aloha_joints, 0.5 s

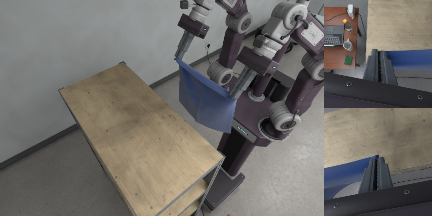R joints 8 -13 69 4 93 -7, 349 -208 1597, 52 0 -85, 0 -100 0, 3. L joints -36 -7 63 -18 97 18, 347 74 1597, 52 0 -86, -17 -98 -10, 3. Torso joints 898. Camera 824 303 2082, -39 -52 -76, -79 61 -1
[-0.632, -0.115, 1.098, -0.313, 1.699, 0.314, 0.03, 0.136, -0.233, 1.208, 0.075, 1.621, -0.116, 0.03, 0.898]

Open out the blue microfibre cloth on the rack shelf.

[-0.633, -0.113, 1.095, -0.317, 1.703, 0.313, 0.00, 0.134, -0.227, 1.199, 0.071, 1.627, -0.112, 0.00, 0.898]
